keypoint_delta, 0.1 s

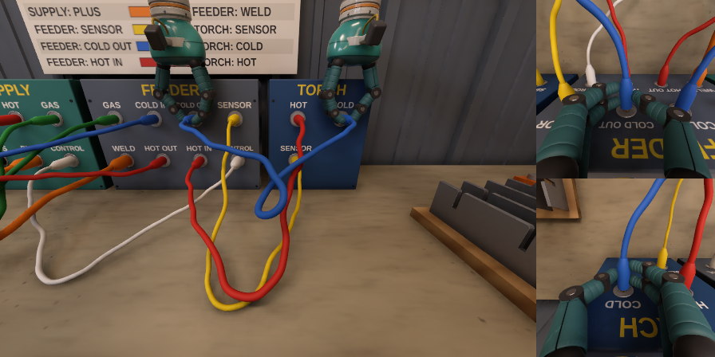R 148 38 403, 0 100 -1, -100 0 -6, 11, tips 0 -18 145, 12 11 146, -12 11 146. L -151 39 404, 1 100 8, -100 0 5, 12, tips 0 15 144, 12 -15 146, -12 -13 145. Base. Head 0 23. Camera 212, 0 39 92, 100 0 0

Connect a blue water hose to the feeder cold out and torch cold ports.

R501500502486500515509500516t500531483i500471483m500477488 L500500511512500499488500501t500471484i500525487m500524487 B500500500
